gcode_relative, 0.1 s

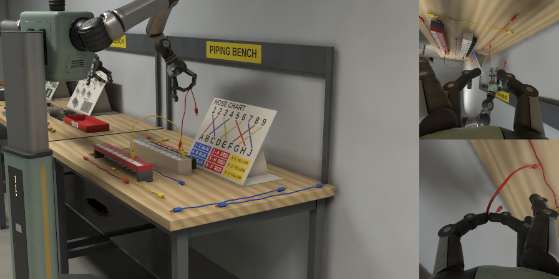R 601 -202 271, 37 -37 -85, -59 61 -53, 0, tips 0 -10 129, 23 78 145, 0 5 131, -23 78 145. L 440 220 296, 13 -78 -62, 99 16 0, 28, tips 0 23 145, 23 -102 130, 0 -22 147, -23 -102 130. Base. Camera -1246 -2142 608, 70 69 -21, 70 -71 0

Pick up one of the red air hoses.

T1 G91 G1 X-0.9 Y-8.4 Z3.6 A-1.2 B-1.1 C1.1 S0.0
T2 G91 G1 X-0.3 Y0.3 Z0.0 A0.0 B0.0 C0.0 S27.6
